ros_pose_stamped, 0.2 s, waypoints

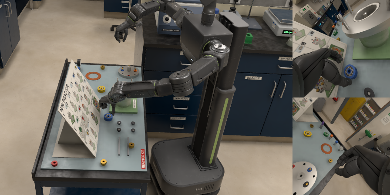R 417 -343 210, 1 0 -100, 100 -1 1, 14, tips 12 26 105, 19 52 106, 5 52 105, -8 34 56, -18 33 50. L 593 143 67, -1 0 -100, -44 90 0, 57, tips 13 -4 105, 20 -74 105, 5 -74 105, -8 -34 56, -18 -33 50. Base. Camera 903 1522 1146, -28 -77 -57, -95 29 8
right_pose: {position: {x: 0.4172, y: -0.3428, z: 0.2098}, orientation: {x: 0.710, y: 0.704, z: 0.003, w: 0.002}}
right_gripper: {position: 0.0137}
right_thumb: {thumb_x: 0.0124, thumb_y: 0.0259, thumb_z: 0.1050}
right_index: {index_x: 0.0195, index_y: 0.0521, index_z: 0.1055}
right_middle: {middle_x: 0.0055, middle_y: 0.0522, middle_z: 0.1052}
right_ring: {ring_x: -0.0080, ring_y: 0.0342, ring_z: 0.0558}
right_little: {little_x: -0.0177, little_y: 0.0329, little_z: 0.0502}
left_pose: {position: {x: 0.5935, y: 0.1433, z: 0.0666}, orientation: {x: 0.228, y: -0.974, z: -0.001, w: 0.004}}
left_gripper: {position: 0.0571}
left_thumb: {thumb_x: 0.0130, thumb_y: -0.0042, thumb_z: 0.1047}
left_index: {index_x: 0.0195, index_y: -0.0740, index_z: 0.1054}
left_middle: {middle_x: 0.0052, middle_y: -0.0739, middle_z: 0.1051}
left_ring: {ring_x: -0.0083, ring_y: -0.0336, ring_z: 0.0555}
left_little: {little_x: -0.0179, little_y: -0.0330, little_z: 0.0503}
base: {forward: 0.0000, left: 0.0000, turn_left: 0.000}

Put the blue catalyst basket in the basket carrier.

right_pose: {position: {x: 0.4114, y: -0.3700, z: 0.2061}, orientation: {x: 0.706, y: 0.709, z: -0.001, w: 0.004}}
right_gripper: {position: 0.0135}
right_thumb: {thumb_x: 0.0123, thumb_y: 0.0257, thumb_z: 0.1050}
right_index: {index_x: 0.0196, index_y: 0.0521, index_z: 0.1058}
right_middle: {middle_x: 0.0054, middle_y: 0.0520, middle_z: 0.1051}
right_ring: {ring_x: -0.0081, ring_y: 0.0342, ring_z: 0.0560}
right_little: {little_x: -0.0176, little_y: 0.0329, little_z: 0.0503}
left_pose: {position: {x: 0.5953, y: 0.1397, z: 0.0623}, orientation: {x: 0.221, y: -0.975, z: -0.001, w: 0.000}}
left_gripper: {position: 0.0574}
left_thumb: {thumb_x: 0.0130, thumb_y: -0.0041, thumb_z: 0.1047}
left_index: {index_x: 0.0195, index_y: -0.0742, index_z: 0.1054}
left_middle: {middle_x: 0.0052, middle_y: -0.0741, middle_z: 0.1051}
left_ring: {ring_x: -0.0081, ring_y: -0.0337, ring_z: 0.0556}
left_little: {little_x: -0.0172, little_y: -0.0331, little_z: 0.0503}
